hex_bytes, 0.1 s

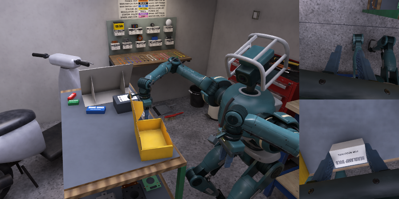R -25 703 1068, 0 100 0, -35 1 94, 58. L 293 598 591, 0 100 0, -20 0 98, 30. Base. Camera 1596, 0 49 87, 100 -1 0

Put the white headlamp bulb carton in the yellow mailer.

7D57F874280080482A82B800800800800800800BA7800800800
